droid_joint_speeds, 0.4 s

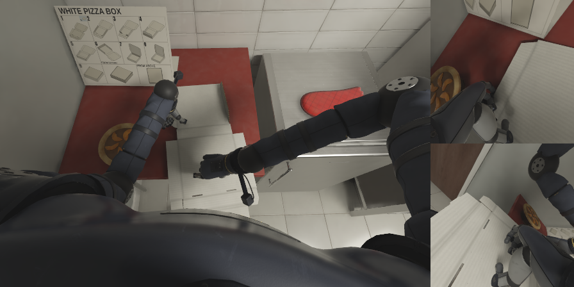R joints 74 14 -131 111 22 -25 31, 280 53 909, 16 4 -99, -26 97 -1, 29, tips 16 17 107, 16 77 108, 6 44 74, -10 40 66, -22 39 59. L joints 11 11 -12 90 1 -100 93, 472 238 880, -5 -42 -91, -11 -90 42, 29, tips 16 -17 107, 16 -77 107, 6 -44 74, -10 -40 66, -22 -39 59. Torso joints 884. Base. Head 11 66. Camera 108 11 1573, 40 8 -91, 18 -98 0

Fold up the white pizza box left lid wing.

[0.17, -0.16, 0.01, -0.55, 0.45, 0.43, -0.44, 0.70, 0.000, 0.000, 0.000, 0.000, -0.003, 0.000, 0.000, 0.000, 0.000, 0.000, 0.000, 0.000, 0.000, 0.000, 0.000, 0.04, 0.08, -0.48, -0.08, -0.38, 0.01, 0.31, 0.70, 0.000, 0.000, 0.000, 0.000, 0.000, 0.000, 0.000, 0.000, 0.000, 0.000, 0.000, 0.000, 0.000, 0.000, 0.000, 0.000, 0.000, 0.000, 0.000, 0.00, 0.00]
